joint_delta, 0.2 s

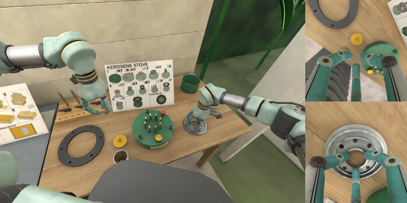R joints 77 26 -98 76 -125 88 72, 562 -154 25, 0 0 -100, -70 72 0, 39, tips 0 -26 146, 25 13 147, -25 14 146. L joints 111 60 -101 127 -113 109 44, 378 279 259, -1 0 -100, 97 22 -1, 21, tips 0 19 146, 16 -9 147, -17 -9 147. Torso joints 402. Base. Camera 105 17 638, 68 14 -72, 20 -98 0

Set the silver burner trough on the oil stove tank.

R537505501539506535513485t500513495i480490491m519489491 L501501500502500500501499t500500500i500500500m500500500 B500500500
